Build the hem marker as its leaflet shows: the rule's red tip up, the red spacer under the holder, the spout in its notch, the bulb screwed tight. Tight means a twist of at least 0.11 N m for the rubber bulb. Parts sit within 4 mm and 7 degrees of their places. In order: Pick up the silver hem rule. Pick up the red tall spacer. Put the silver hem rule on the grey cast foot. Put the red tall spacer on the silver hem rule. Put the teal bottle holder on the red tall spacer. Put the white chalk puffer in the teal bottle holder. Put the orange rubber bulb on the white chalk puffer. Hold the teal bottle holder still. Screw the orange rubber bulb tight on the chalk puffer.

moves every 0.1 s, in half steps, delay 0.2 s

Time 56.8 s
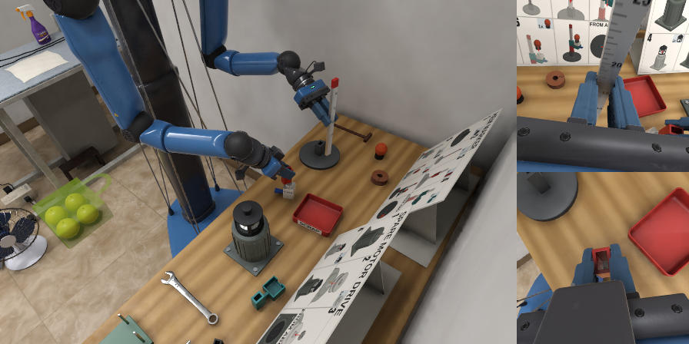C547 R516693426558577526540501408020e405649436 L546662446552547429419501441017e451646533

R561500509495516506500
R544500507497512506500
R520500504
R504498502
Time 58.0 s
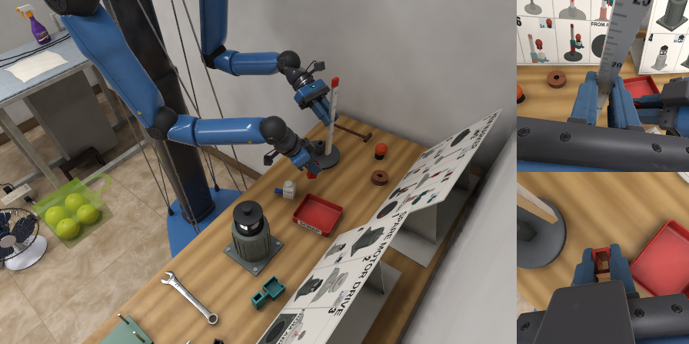C547 R536694431555582516527500404020e423646433 L547662448554547430421501439017e449646532

L494496497500500500500 B498477556
B498477556
B498480549
R502500500 B499486535
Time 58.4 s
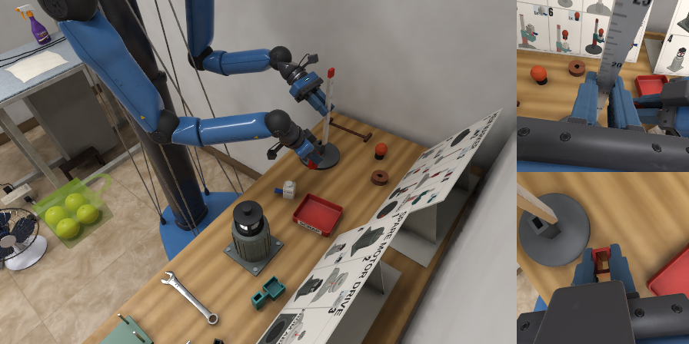C547 R537694442552582523540500409020e425646430 L545662461563547438430501429017e439646531

B500494517
hold
hold
hold
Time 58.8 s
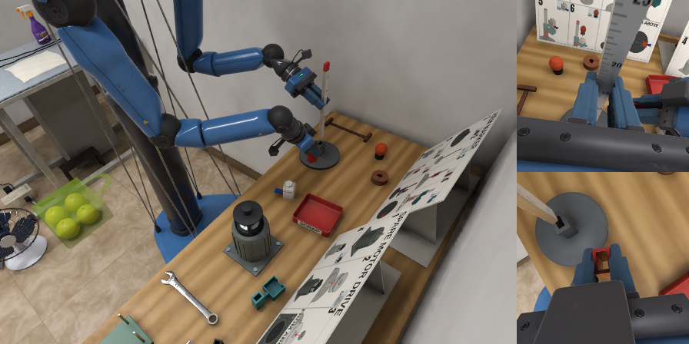C547 R537694448550582528548500412020e427646426 L544661468568547444436501423017e430646528

L498498500
hold
hold
hold
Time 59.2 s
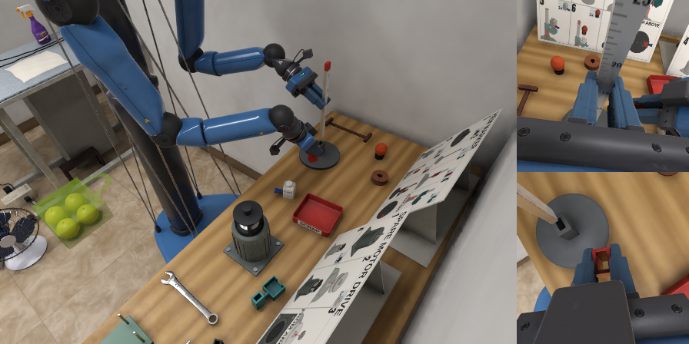C547 R537694449550582528548500412020e428646426 L544662468568547444436501423017e430646528

hold
hold
L500508504
L499518506
